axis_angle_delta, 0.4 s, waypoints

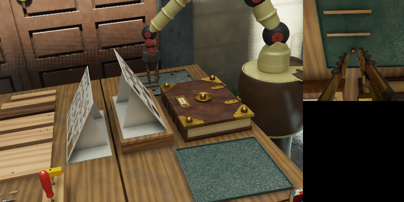R 564 -377 933, 0 1 -100, -98 21 0, 26. Base. Camera 1263 1250 1720, -34 -82 -46, -91 42 -7

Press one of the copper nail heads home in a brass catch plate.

position: 0.0 0.1 -0.6; rotation: -0.79 -0.54 0.28 0.6
base: 0.0 0.0 0.0
